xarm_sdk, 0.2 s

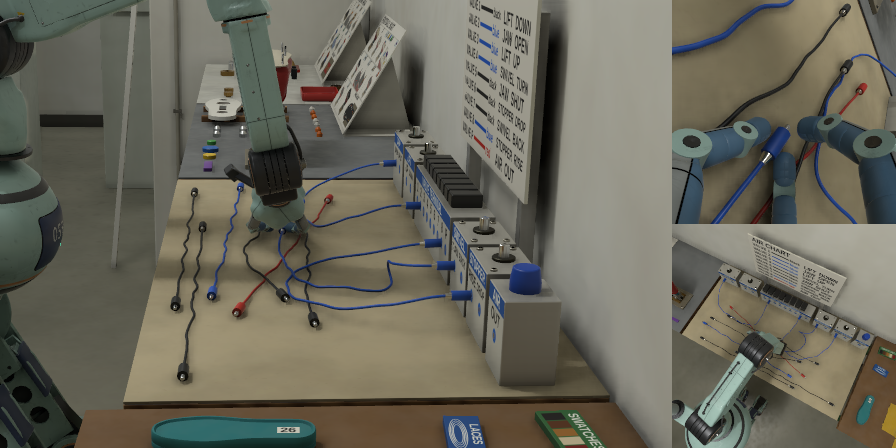R 432 128 805, 4 83 -56, 88 24 41, 24, tips 0 -20 146, 18 10 146, -17 10 146. Base. Camera 401 -1763 1344, 7 96 -28, 100 -6 2
arm.set_servo_cartesian([431.9, 128.1, 805.0, 143.7, -45.7, 132.7])
arm.set_gripper_position(144)
arm.move_thumb(0.0, -19.9, 146.5)
arm.move_index(17.8, 9.8, 146.4)
arm.move_middle(-17.1, 10.2, 146.3)
base.move(0.0, 0.0, 0.0)

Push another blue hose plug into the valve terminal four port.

arm.set_servo_cartesian([435.9, 129.2, 805.0, 143.7, -45.8, 132.7])
arm.set_gripper_position(146)
arm.move_index(17.5, 10.4, 146.5)
arm.move_middle(-18.1, 10.5, 146.7)
base.move(-0.1, 0.0, 0.0)
